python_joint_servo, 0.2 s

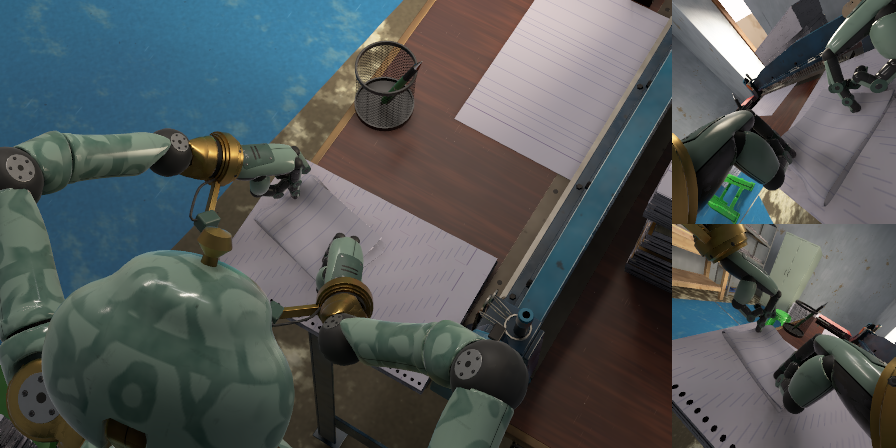R joints 102 -3 50 101 24 51 -38, 408 103 34, 13 38 -92, 96 19 22, 0, tips 18 37 67, 14 44 105, 5 36 62. L joints 109 53 37 92 0 -10 -74, 468 191 41, 11 -26 -96, -82 53 -24, 0, tips 18 -37 68, 15 -38 104, 5 -37 63. Torso joints 659. Camera -35 -206 1309, 35 23 -91, 54 -84 -1
right.servo_j([1.774, -0.054, 0.878, 1.769, 0.415, 0.883, -0.664])
right.gripper.move(0.000)
right.move_thumb(0.018, 0.037, 0.067)
right.move_index(0.014, 0.044, 0.105)
right.move_middle(0.005, 0.036, 0.062)
left.servo_j([1.908, 0.931, 0.645, 1.610, 0.002, -0.176, -1.295])
left.gripper.move(0.000)
left.move_thumb(0.018, -0.037, 0.068)
left.move_index(0.015, -0.038, 0.104)
left.move_middle(0.005, -0.037, 0.063)
torso.move(0.659)

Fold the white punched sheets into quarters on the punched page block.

right.servo_j([1.756, -0.064, 0.868, 1.745, 0.417, 0.871, -0.669])
right.move_index(0.013, 0.047, 0.106)
left.servo_j([1.833, 0.937, 0.696, 1.571, -0.001, -0.181, -1.325])
left.move_thumb(0.018, -0.037, 0.067)
left.move_index(0.015, -0.040, 0.104)
torso.move(0.658)
